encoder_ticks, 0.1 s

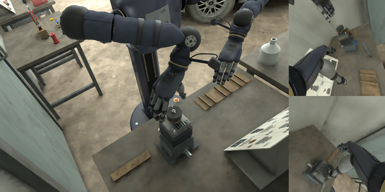R joints 130 28 -125 102 97 -99 136, 521 -225 336, 0 0 -100, 23 -97 0, 96, tips 15 -12 123, 21 106 124, 4 107 126, -13 106 121, -28 104 102. L joints 86 57 -88 126 84 -43 9, 440 75 248, 3 -19 -98, -47 87 -18, 96, tips 15 14 122, 21 -109 123, 4 -109 124, -13 -109 121, -28 -107 100. Torso joints 691. Base. Camera 896 -456 894, -63 25 -74, 52 84 -16
3529,2371,620,3204,3151,923,3594,96,15,-12,123,21,106,124,4,107,126,-13,106,121,-28,104,102,3024,2695,1052,3478,3001,1558,2156,96,15,14,122,21,-109,123,4,-109,124,-13,-109,121,-28,-107,100,691,0,0,2048

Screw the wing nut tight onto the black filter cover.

3536,2405,630,3234,3098,953,3506,96,15,-11,123,21,106,124,4,107,126,-12,106,121,-28,104,102,3024,2696,1052,3478,3002,1558,2155,96,15,15,122,21,-108,123,4,-109,124,-13,-110,121,-28,-107,99,691,0,0,2048
